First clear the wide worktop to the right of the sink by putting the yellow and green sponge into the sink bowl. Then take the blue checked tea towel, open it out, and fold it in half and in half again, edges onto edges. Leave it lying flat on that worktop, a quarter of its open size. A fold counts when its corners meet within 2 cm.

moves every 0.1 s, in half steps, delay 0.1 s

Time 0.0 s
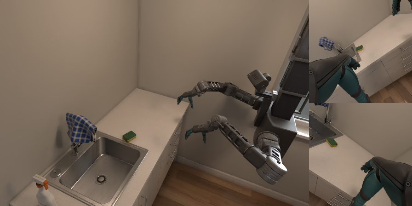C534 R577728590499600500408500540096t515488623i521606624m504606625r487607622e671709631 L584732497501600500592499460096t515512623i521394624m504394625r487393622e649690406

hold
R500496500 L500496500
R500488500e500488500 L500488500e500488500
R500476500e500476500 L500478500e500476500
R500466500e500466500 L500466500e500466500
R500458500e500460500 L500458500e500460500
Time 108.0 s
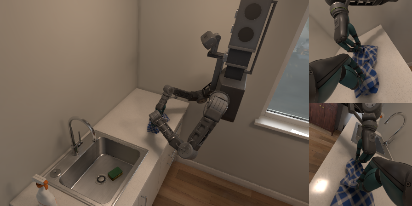C534 R532763601507599507431510428000t513538625i518551626m504551625r488547622e622742647 L521772574501600507499507400000t516452620i522444625m504449623r487450622e567735472

hold
R500494513499510502500e506498514 L494488494502494501500
R500488527497518503500e514498521 L488476486504486501500
R498484541496526505500 L481468481506480502500
R496482547496532507500 L475464480508476502500
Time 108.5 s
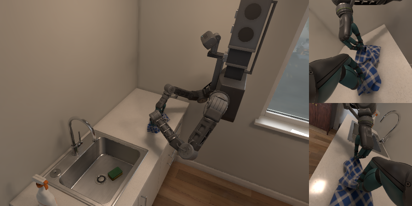C534 R532760607506600505423507436000t513538625i518551626m504551625r488547622e625742649 L519768572499599510508510401000t516451620i522444625m504450623r487450622e568734469

R495480555495534509500 L467462479508474502500
R495478563495532509500 L462462482506472502500
R493482555498526508500 L466470489504476501500t499506504i499504500m500501502r500503500
R495492528 L480486496502486501500m500500502r500499500
R498498506499504502500 Li499505500
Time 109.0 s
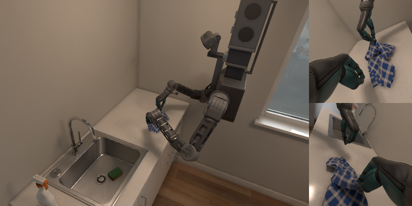C534 R530756619500600501410500457000t513538625i518551626m504551625r488547622e630743652 L511760568495599514528515405000t516454622i522444626m504450624r487452622e569733467

Lt500499500i499505499m500501500
Lm500501500
L500500500i500504498
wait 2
L509504505498510499500m500500499r500499500
L519510512496520499500t500504500i500499499m500494500r500494500
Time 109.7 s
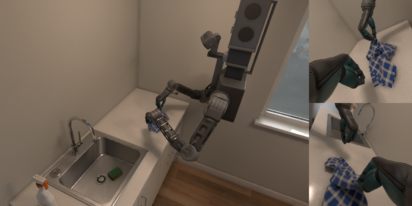C534 R530756619499600501410500457000t513538625i518551626m504551625r488547622e631743653 L511760568495599514528515405000t515456624i521446626m504451625r487449622e569733467

L528516517494528500500t500513501i500490500m500490500r500492500
L536518520494534500500t500517501i500488501m500487501r500489500
L537518522494538498500i500489500m500487500r500491500
L537520522492538498500t500507500r500491500
L537524522492536500500
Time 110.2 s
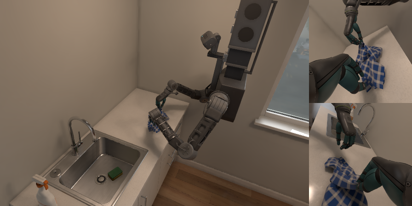C534 R530756619499600501410500457000t513538625i518551626m504551625r488547622e631743653 L518764572499600510502510401020t515471625i521435626m504437625r487438621e565732470

L535530521494534500500
L528544519496520499500
L517556514
L511558505
L504548501500500500500
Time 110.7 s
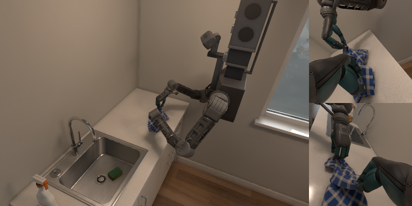C534 R530756619499600501410500457000t513538625i518551626m504551625r488547622e631743653 L526774577501600505480505402026t515473624i521433625m504432625r487432621e564734476

L498536499
L498526499
L500514500
hold
hold
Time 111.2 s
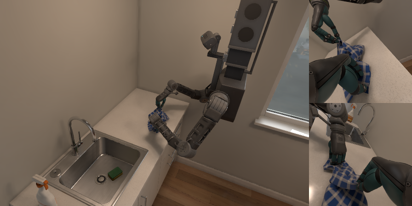C534 R530756619499600501410500457000t513538625i518551626m504551625r488547622e631743653 L527783577501600505480505402026t515473624i521433625m504432625r487432621e566736477

L500500500
L500504500
L500506500
L500506500
L500504500
L500504500m500500501
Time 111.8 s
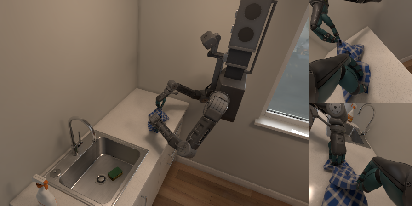C534 R530756619499600501410500457000t513538625i518551626m504551625r488547622e631743653 L527784577501600505480505402026t515473624i521433625m504432625r487432621e566737477

L502504501
L502504501
L500504500i499500500m501501500
hold
hold
Lt499501500i500500501
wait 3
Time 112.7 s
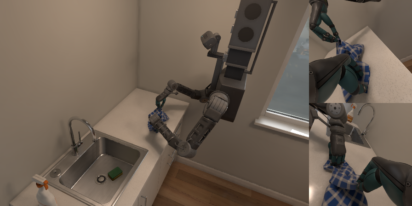C534 R530756619499600501410500457000t513538625i518551626m504551625r488547622e631743653 L527785577501600505480505402026t515474624i521433626m505433625r487432621e566737477

Lt500495500i500507500m499505500r500505500
hold
Lt500495500i500508499m500505500r500505500
Lt500495500i500508499m500505500r500505500
Lt500495500m500505500r500505500
Lt500495500i500505500m500505500r500505500
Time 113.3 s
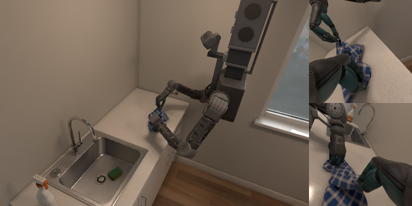C534 R530756619499600501410500457000t513538625i518551626m504551625r488547622e631743653 L527785577501600505480505402012t515468625i521443625m504440625r487439622e566737477

Lt500494500i500505500m500505500r500505500
Lt500494500i500506500m500506500r500505500
Lt500493500i500507499m500506500r500505500
L500502500t500492499i500506498m500506499r500505500
Lt500490499m500506500r500505500
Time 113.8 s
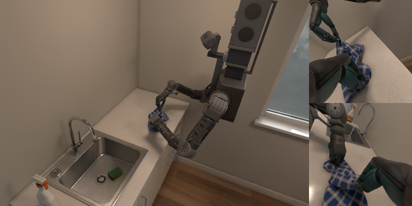C534 R530756619499600501410500457000t513538625i518551626m504551625r488547622e631743653 L527785577501600505480505402000t515463626i521450625m504447626r487447622e566737477

Lm500506500r500505500
Li500501500m500501500
Lt502482494i499507497m501505497
Lt504471489i498513494m501507496
Lt505465485i498517492m501509496
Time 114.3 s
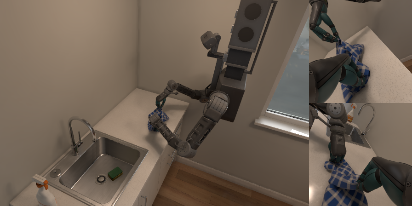C534 R530756619499600501410500457000t513538625i518551626m504551625r488547622e631743653 L527785577501600505480505402000t512458625i521453624m504452625r487453622e566737477

Lt506467485
Lm501509495
hold
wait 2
L501494498t505474488i498513494m501507496r500498500
L501488498t504492496i500499499m500495499r500490501
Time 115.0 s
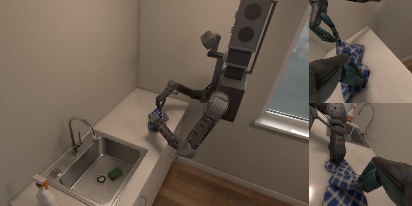C534 R530756619499600501410500457000t513538625i518551626m504551625r488547622e631743653 L527785577501600505480505402000t512455625i521453624m504452626r487453622e566737477

L500480500t503511500i501483502m500482502r500485501
L499474502501498503500t502520500i499480500m500482500r500483500
L500472500501492504500t502520501i500485501r501489499
L501472496498488506500t500513500i499491500m500493499r500491499
L501470496498486506500
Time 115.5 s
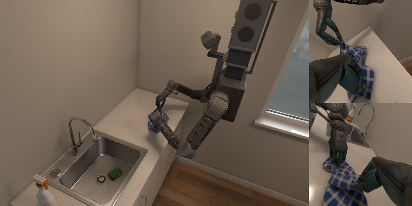C534 R530756619499600501410500457000t513538625i518551626m504551625r488547622e631743653 L527778577498600505485504401027t515474625i522432626m504432626r488433622e566735475

L499470497500488506500r500497500
L499476497500490506500
L501482498501492504500
hold
L500498500
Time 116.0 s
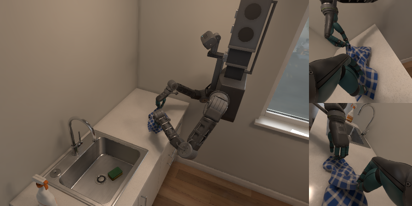C534 R530756619499600501410500457000t513538625i518551626m504551625r488547622e631743653 L526772576493600505493504400031t515476624i521431626m504430626r488430622e567735472

hold
hold
L496516499498506499500t500501500i500499500r500499500
L492532498499512497500
L494542500501512498500
L496546499501508498500
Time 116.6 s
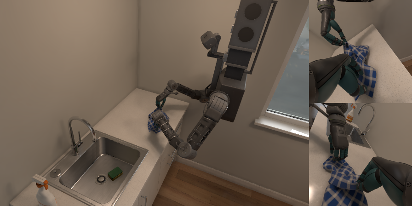C534 R530756619499600501410500457000t513538625i518551626m504551625r488547622e631743653 L525777576495600504487504401032t515477624i521430626m504430626r488429622e566735473

L500538500
L500526500
L500514500
hold
hold
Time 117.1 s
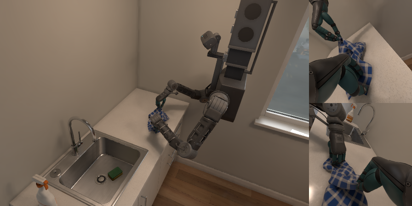C534 R530756619499600501410500457000t513538625i518551626m504551625r488547622e631743653 L525784576495600505485504401032t515477624i521429626m504430626r488429622e567736474

Li500500499
hold
L500502500
L500504500
L500504500
L500504500
L500506500i500501501
L500506500
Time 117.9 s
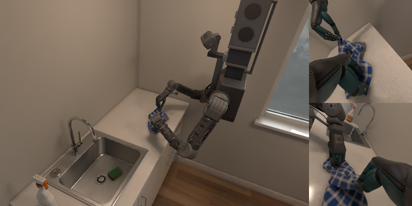C534 R530756619499600501410500457000t513538625i518551626m504551625r488547622e631743653 L525785576495600505485504401032t515477624i521429625m504430626r488429622e567736475

hold
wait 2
L499506497500500500500
L499506497501500498500
L499506497501500496500i500499500
hold
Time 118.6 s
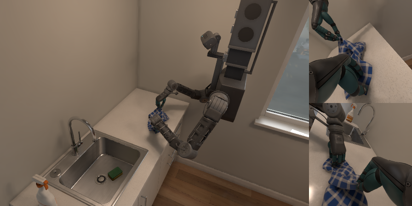C534 R530756619499600501410500457000t513538625i518551626m504551625r488547622e631743653 L525785576497600506485506401032t515477624i521430626m504430626r488429622e567736475

hold
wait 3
L501504498500500500500t500495500i500506500m500506500r500505500
hold
L501506498502500501500i500506500m500506500r500505500
Lt500496500i500506500m500506500r500505500
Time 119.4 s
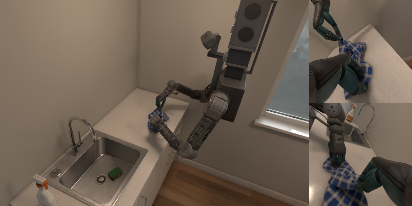C534 R530756619499600501410500457000t513538625i518551626m504551625r488547622e631743653 L525785576497600507485507401024t515473624i521434626m504435626r488433622e568736474

Lt500496500i500506500m500506500r500505500
Lt500496500i500507499m500507499r500505500
Lt500495500i500507499m500507499r500505500
Lt500495500i500506500m500507499r500505500
Lt500494500i500505500m500506500r500505500
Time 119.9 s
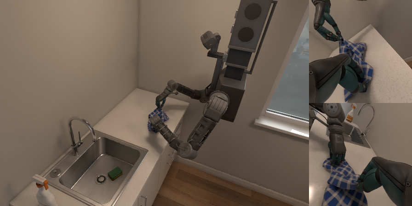C534 R530756619499600501410500457000t513538625i518551626m504551625r488547622e631743653 L525785576497600508485508401013t515469625i521441625m504441626r488440622e568736474

Lt500493500i500506500m500506500r500505500
Lt500493499i500507499m500507499r500505500
Lt500491499i500507499m500502499r500505500
Lt500491499i500507499r500505500
Lt500491497m501505498r500505500
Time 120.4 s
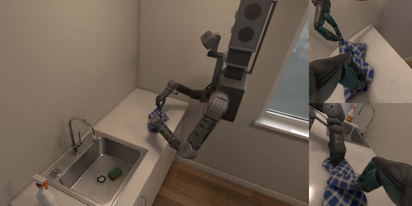C534 R530756619499600501410500457000t513538625i518551626m504551625r488547622e631743653 L525785576497600508485508401002t515464625i521449626m503446627r488448622e568736474

L503506499t502478491i498510495m501510496
Lt503468484i498516493m501514494
Lt505465481i498518490m501514493
Lt505468482i499519490
Lt506469483
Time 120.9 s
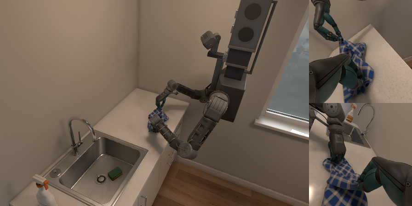C534 R530756619499600501410500457000t513538625i518551626m504551625r488547622e631743653 L525785576497600508485507401000t513457623i520451625m503449626r487452622e568736474

hold
Lm502509495
hold
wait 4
L501496498
L501488498
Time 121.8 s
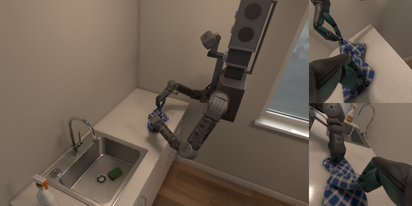C534 R530756619499600501410500457000t513538625i518551626m504551625r488547622e631743653 L525785576497600508485507401000t512455622i521451625m502452624r488453622e568736474

L500480500
L500474500
L498466499
L499460497
L497466497
